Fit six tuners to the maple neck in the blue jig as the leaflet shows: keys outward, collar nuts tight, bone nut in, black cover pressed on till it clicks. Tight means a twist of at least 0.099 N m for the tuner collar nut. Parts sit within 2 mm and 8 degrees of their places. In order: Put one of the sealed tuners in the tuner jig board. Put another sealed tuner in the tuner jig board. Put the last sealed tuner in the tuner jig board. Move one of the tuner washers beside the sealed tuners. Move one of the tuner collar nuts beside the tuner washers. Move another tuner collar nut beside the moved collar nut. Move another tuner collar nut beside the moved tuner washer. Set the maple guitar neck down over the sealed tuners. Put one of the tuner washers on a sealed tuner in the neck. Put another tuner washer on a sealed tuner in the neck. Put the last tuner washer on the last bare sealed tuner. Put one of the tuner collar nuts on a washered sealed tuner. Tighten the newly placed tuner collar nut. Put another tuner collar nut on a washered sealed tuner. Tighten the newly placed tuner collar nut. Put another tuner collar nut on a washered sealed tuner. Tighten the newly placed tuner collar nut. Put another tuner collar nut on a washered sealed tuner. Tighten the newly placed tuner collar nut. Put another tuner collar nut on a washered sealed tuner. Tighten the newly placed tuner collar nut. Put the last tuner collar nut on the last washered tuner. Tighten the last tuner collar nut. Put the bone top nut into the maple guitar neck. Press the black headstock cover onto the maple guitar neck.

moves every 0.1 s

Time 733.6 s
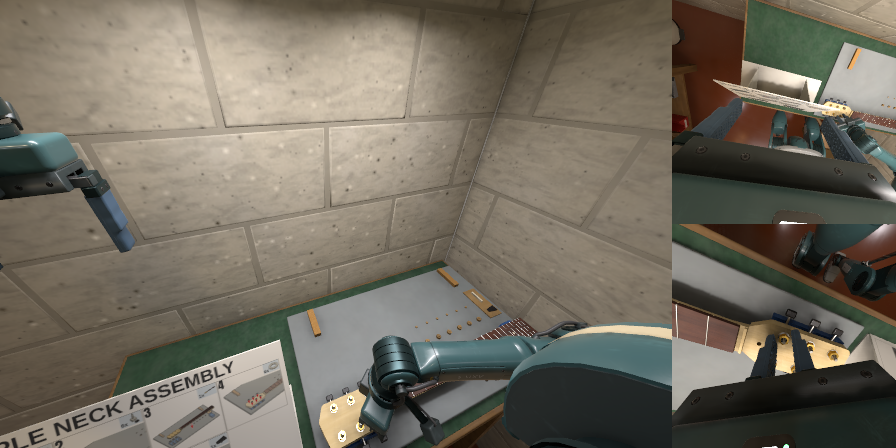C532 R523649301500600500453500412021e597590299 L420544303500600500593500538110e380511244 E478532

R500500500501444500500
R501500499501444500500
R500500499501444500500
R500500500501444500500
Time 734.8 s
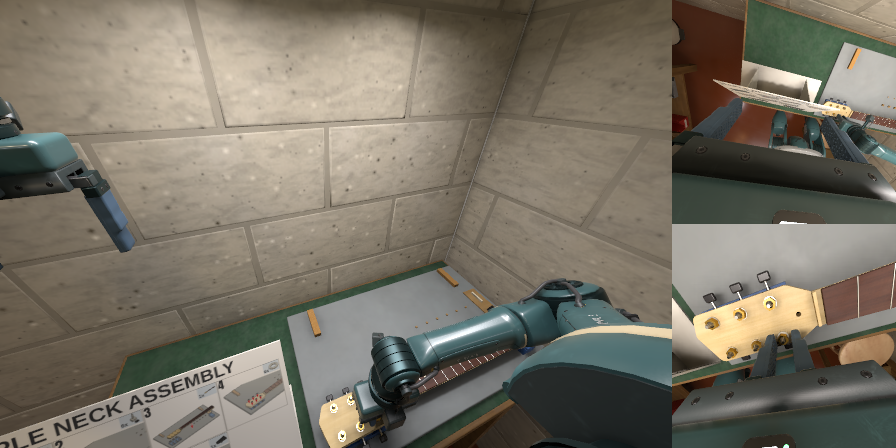C532 R523649301500600500594500535021e595578312 L420544303500600500593500538110e380511244 E478532

R501500500501444500500
R501500500501444500500
R500500500501445500500
R500500500501453500500
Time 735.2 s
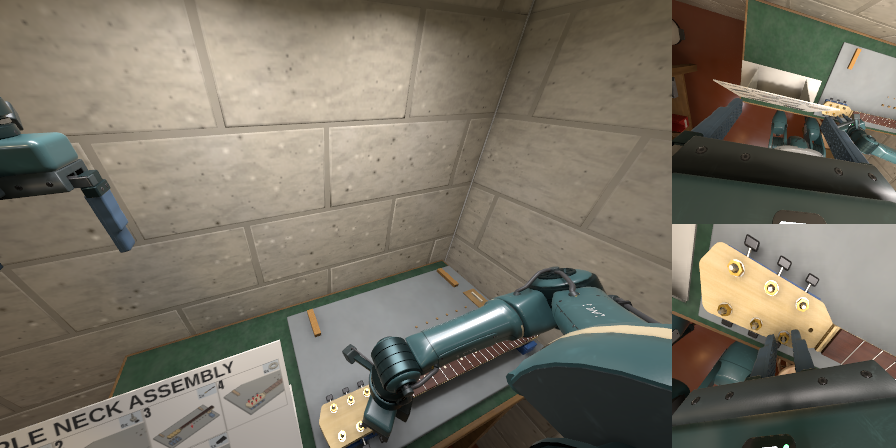C532 R523649301500600500541500591021e593574315 L420544303500600500593500538110e380511244 E478532

R500500500500464500500
R500500500500480500500
R500500500500492500500
hold
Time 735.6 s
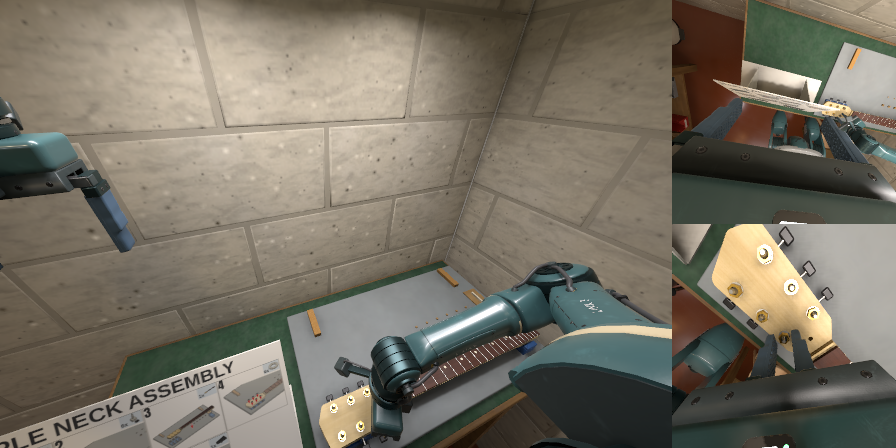C532 R523649301500600500517500599021e593572316 L420544303500600500593500538110e380511244 E478532

hold
R500500500500509500488
R500500500500519500500
R500500500499535500500e502503497
